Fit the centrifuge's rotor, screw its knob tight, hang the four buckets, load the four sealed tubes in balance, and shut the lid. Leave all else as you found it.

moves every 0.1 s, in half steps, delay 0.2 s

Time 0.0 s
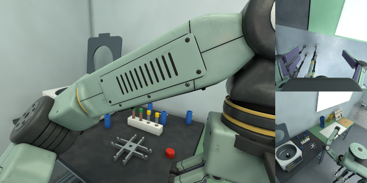C516 R530554281500600500592500461120e457537312

hold
R500496500
R500488500e500488500
R500476500e500476500
R500466500e498464501
R500456500e500458500
R500446500e502452496
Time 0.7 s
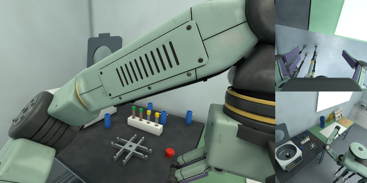C516 R530550281500600500592500461120e457532312

R500446500e502454496
R500458500e500458500
R500460500e500458500
R500460500e500458500
R500456500e500458500
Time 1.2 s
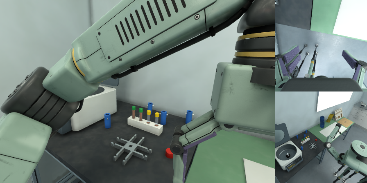C516 R530537281500600500592500461120e457520312

R500460500e501460502
R500458500e500458500
R500458500e500456500
R500456500e500456500
R500458500e500458500
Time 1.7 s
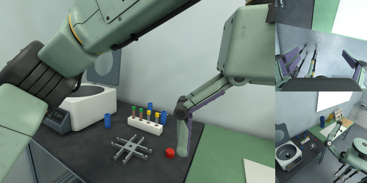C516 R530525281500600500592500461120e457509312

R500460500e500460500
R500460500e500458500
R500458500e500458500
R500460500e500458500
R500460500e500458500
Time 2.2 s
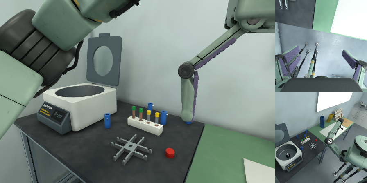C516 R530515281500600500592500461120e457498312

R500464500e500460503
R500470500e498464504
R500484500e498478504
hold
hold
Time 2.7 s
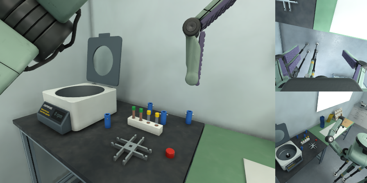C516 R530507281500600500592500461120e456489312

hold
hold
hold
B502501500
B509504500
B519509500
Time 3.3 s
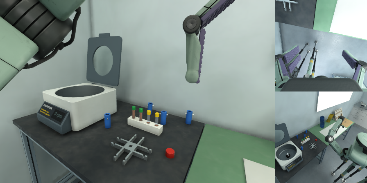C516 R530507282500600500592500461120e457489313

B530514499
B541518499
B549522499
B555524500
B559527499
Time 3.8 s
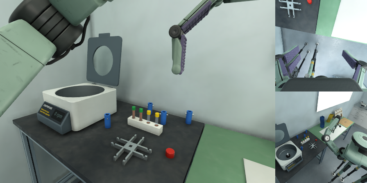C516 R529507299500600500592500461120e456489331

B561527499
B561528499
B560527499
B558526499
B552523499
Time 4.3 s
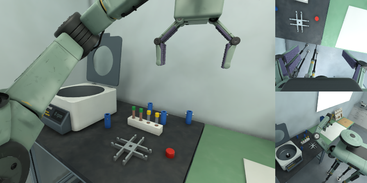C516 R529507334500600500592500461120e456489365

B544520500
B534516500
B525511499
B514506499
hold
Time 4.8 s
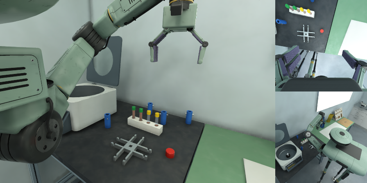C516 R528507358500600499592500461120e456489389

hold
hold
hold
hold
hold
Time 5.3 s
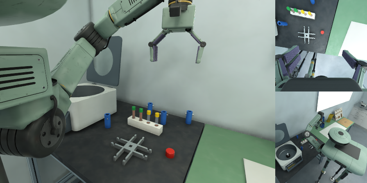C516 R529507358500600500592500461120e456489390

hold
R492514503500494500500
R482532506500488500500
R470552511500482500500
R463564511500478500500
R463570514500476500500
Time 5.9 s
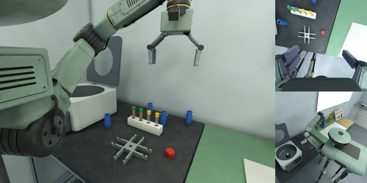C516 R525513360500600500595500468120e451492393

R461572515498474501500
R460568517498476501500
R455568518498474501500
R456568515500474500500
R456568512500474500500e438522506
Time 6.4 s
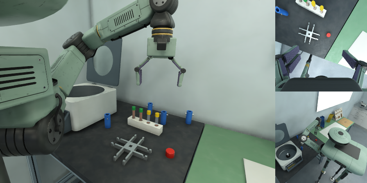C516 R515532364500600500600500490120e436499398

R456568512500476500500e440520502
R457568514498476501500
R467554510498480501500
R478540507500486500500
R488522504500492500500
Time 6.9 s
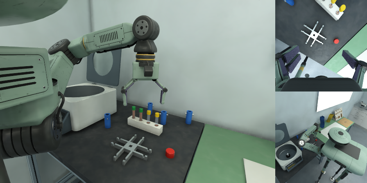C516 R504549367500600500599500512120e421505399

hold
hold
hold
R494514502501498502500
R489534506501494502500
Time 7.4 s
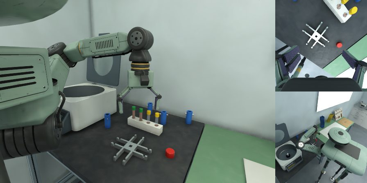C516 R502552367500600500599500515120e419507399

R483556508500492500500
R482568509499488498500
R480574511500486500500
R482570509500488500500
R485556507500490500500
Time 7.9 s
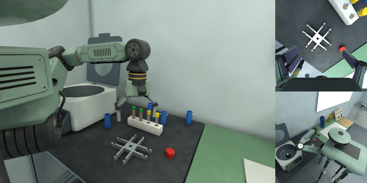C516 R499564369500600500597500523120e414512400

R488542504500492500500
R494522502
R497508500
hold
hold
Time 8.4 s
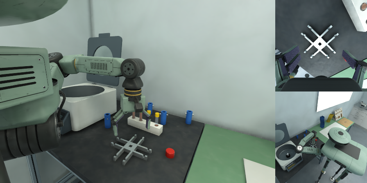C516 R496575370500600499596500529120e411516400

R498508501502500499493
R497520500
R496532498500500500500
R496540498
R495544497
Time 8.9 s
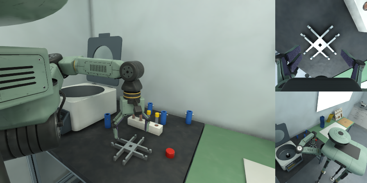C516 R496579370500600500596500529113e410518401

R495544497
R492542496
R492540496
R493534498
R497524500
